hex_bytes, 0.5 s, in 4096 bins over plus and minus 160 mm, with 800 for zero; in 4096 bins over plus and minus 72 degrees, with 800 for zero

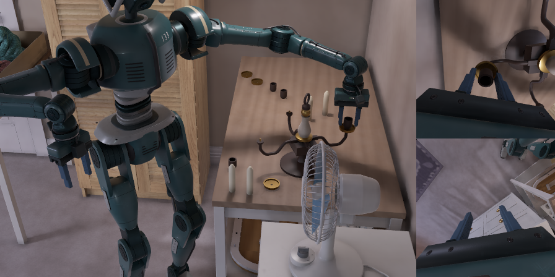R -384 858 1154, 7 100 -6, 58 1 81, 60. L 453 961 1568, 0 100 0, -99 0 17, 42. Base. Camera 1940, -2 54 84, 100 3 0

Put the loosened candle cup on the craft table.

80080080080080080073B7FE8028017FD7FCE3F9D7800800800
